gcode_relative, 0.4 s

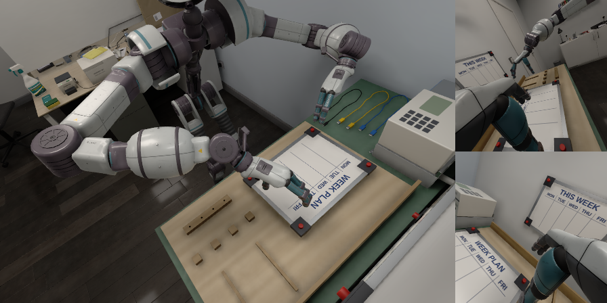R 738 -140 195, 21 19 -96, 91 33 26, 119, tips 21 -14 152, 30 130 153, 6 130 155. L 576 227 196, 1 -28 -96, -40 88 -26, 119, tips 21 14 152, 29 -128 154, 6 -130 155. Base. Camera 1022 -424 891, -59 27 -76, 59 79 -18

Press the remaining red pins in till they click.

M2
